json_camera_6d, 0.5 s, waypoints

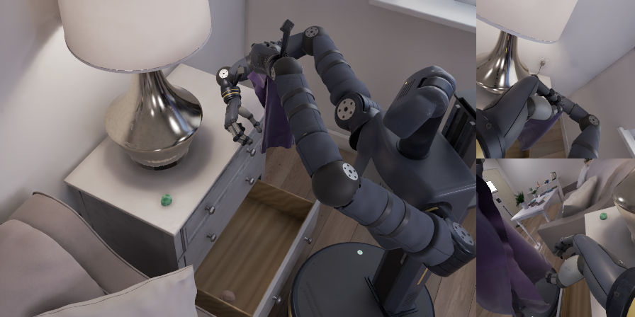R 50 -77 1616, 72 69 6, -56 62 -55, 44, tips 15 19 124, 24 78 125, 7 78 125, -10 40 65, -21 39 59. L 100 -303 1367, 41 -34 85, 91 21 -36, 0, tips 14 -38 125, 24 -48 125, 7 -48 126, -10 -43 56, -22 -42 51. Camera 2007, 1 -66 -75
{"right": {"position": [0.050, -0.077, 1.616], "rotation": [0.419, -0.361, -0.833, -0.556, 0.624, -0.549], "gripper": 0.044, "thumb": [0.015, 0.019, 0.124], "index": [0.024, 0.078, 0.125], "middle": [0.007, 0.078, 0.125], "ring": [-0.010, 0.040, 0.065], "little": [-0.021, 0.039, 0.059]}, "left": {"position": [0.100, -0.303, 1.367], "rotation": [0.058, -0.917, -0.394, 0.911, 0.210, -0.355], "gripper": 0.000, "thumb": [0.014, -0.038, 0.125], "index": [0.024, -0.048, 0.125], "middle": [0.007, -0.048, 0.126], "ring": [-0.010, -0.043, 0.056], "little": [-0.022, -0.042, 0.051]}}

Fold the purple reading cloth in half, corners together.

{"right": {"position": [0.058, -0.059, 1.614], "rotation": [0.377, -0.458, -0.805, -0.435, 0.680, -0.590], "gripper": 0.051, "thumb": [0.015, 0.014, 0.125], "index": [0.023, 0.079, 0.126], "middle": [0.007, 0.080, 0.126], "ring": [-0.010, 0.041, 0.065], "little": [-0.021, 0.040, 0.059]}, "left": {"position": [0.105, -0.295, 1.362], "rotation": [0.140, -0.902, -0.408, 0.816, 0.338, -0.468], "gripper": 0.000, "thumb": [0.020, -0.074, 0.106], "index": [0.018, -0.031, 0.117], "middle": [0.004, -0.030, 0.115], "ring": [-0.010, -0.044, 0.056], "little": [-0.021, -0.042, 0.051]}}
